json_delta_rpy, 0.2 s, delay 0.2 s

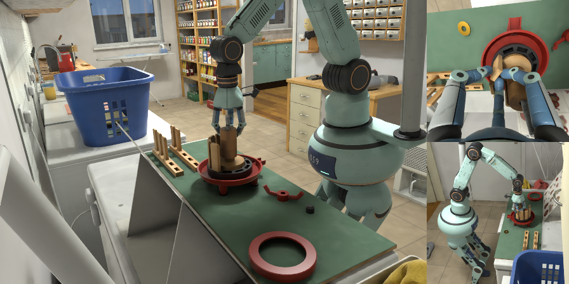R 423 15 149, -2 -4 -100, 49 87 -4, 14, tips 0 -19 146, 9 9 144, -10 9 144. Base. Camera 809 881 473, -33 -88 -34, -93 37 -6

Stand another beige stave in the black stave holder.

{"arm": {"position": {"x": 0.4, "y": -0.4, "z": 10.5}, "grip": 0.19, "thumb": {"thumb_x": 0.0, "thumb_y": -0.3, "thumb_z": 0.9}, "index": {"index_x": 1.0, "index_y": 0.4, "index_z": 0.4}, "middle": {"middle_x": -1.3, "middle_y": 0.7, "middle_z": 0.4}}}
